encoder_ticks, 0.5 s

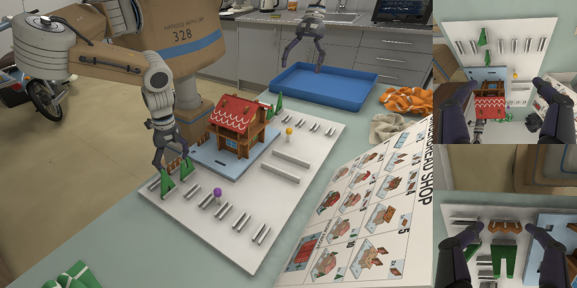R joints 95 56 -121 128 -66 -15 67, 268 -336 41, 0 0 -100, -1 100 0, 75, tips 0 -46 146, 0 45 147. L joints 117 24 -115 87 -57 33 -20, 452 139 231, 0 -34 -94, 100 0 -1, 100, tips 0 59 146, 0 -58 146. Torso joints 519. Base. Camera 736 -660 528, -52 60 -61, 78 62 -7
3128,2687,671,3500,1298,1882,2813,75,0,-46,146,0,45,147,3376,2320,736,3033,1405,2421,1824,100,0,59,146,0,-58,146,519,0,0,2048

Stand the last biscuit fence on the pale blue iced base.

3128,2687,671,3501,1298,1881,2813,44,0,-33,145,0,29,146,3376,2320,736,3032,1405,2421,1824,100,0,59,146,0,-58,147,519,0,0,2048
